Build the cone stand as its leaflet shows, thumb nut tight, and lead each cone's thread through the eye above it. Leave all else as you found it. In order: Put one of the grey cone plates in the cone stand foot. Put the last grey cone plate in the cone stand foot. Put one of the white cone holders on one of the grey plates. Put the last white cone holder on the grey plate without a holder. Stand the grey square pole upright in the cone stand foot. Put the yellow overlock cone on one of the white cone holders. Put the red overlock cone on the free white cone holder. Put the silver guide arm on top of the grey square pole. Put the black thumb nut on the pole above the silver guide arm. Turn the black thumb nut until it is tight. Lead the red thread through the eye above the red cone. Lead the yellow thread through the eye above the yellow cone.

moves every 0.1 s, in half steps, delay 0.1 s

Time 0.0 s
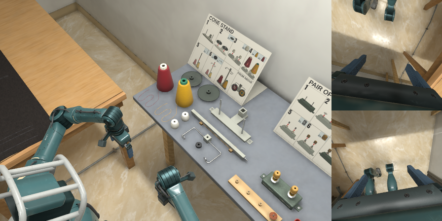C551 R483785368500600499567500425110e510762306 L432786435500600501433500574110e370763461

hold
R500498500 L500496500
R500490500e500490500 L500490500e500490500
R500478500e500478500 L500478500e500478500
R500468500e500466500 L500468500e500468500
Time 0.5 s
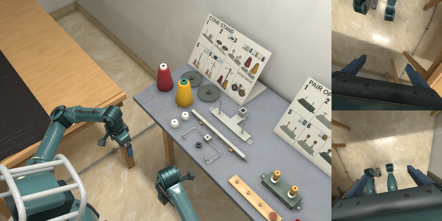C551 R483784368500600499567500425110e510761306 L432785435500600500433500574110e370762461

R500460500e500458500 L500460500e500460500
R500452500e500452500 L500452500e500452500
R500444500e499448503 L500444500e502448499
R500450500e499456503 L500452500e504454500
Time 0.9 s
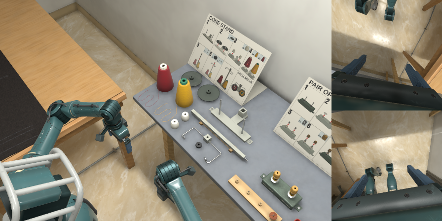C551 R483774368500600499567500425110e510753306 L432775435500600500433500574110e370754461

R500458500e501460502 L500458500e502460499
R500458500e500458500 L500456500e500456500
R500454500e500454500 L500454500e500454500
R500454500e500454500 L500456500e500454500
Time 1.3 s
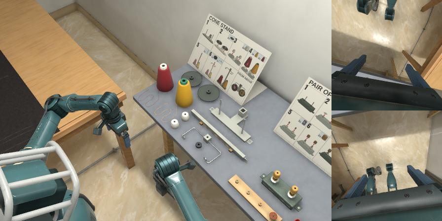C551 R483764368500600499567500425110e510743307 L432765435500600500433500574110e371744461

R500456500e500454500 L500456500e500456500
R500456500e500454500 L500456500e500454500
R500452500e500452500 L500452500e500452500
R500452500e500452500 L500452500e500452500
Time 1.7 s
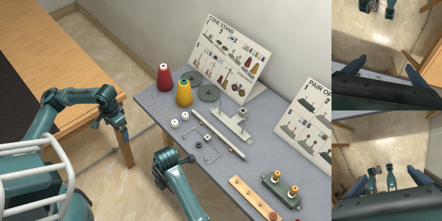C551 R483755368500600499567500425110e510734307 L432756435500600500433500574110e371735461

R500454500e500454500 L500454500e500454500
R500456500e500456500 L500454500e500456500
R500458500e500458500 L500458500e500458500
R500460500e500460500 L500460500e500460500
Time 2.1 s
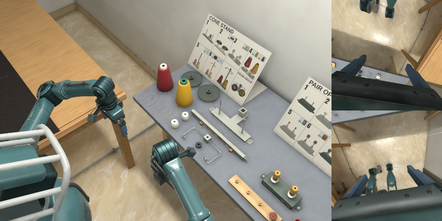C551 R483745368500600499567500425110e510724307 L432746435500600500433500574110e371725461

R500460500e500460500 L500462500e500460500
R500460500e500458500 L500460500e500458500
R500458500e500456500 L500458500e498456501
R500460500e500456500 L500460500e497456502
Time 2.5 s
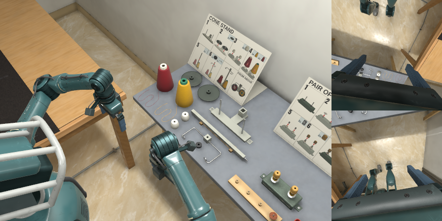C551 R483737368500600499567500425110e510715307 L432738435500600501433500574110e371716461

R500468500e501462497 L500468500e496462500
R500480500e501476497 L500480500e499478503
L500490500e500490500
hold
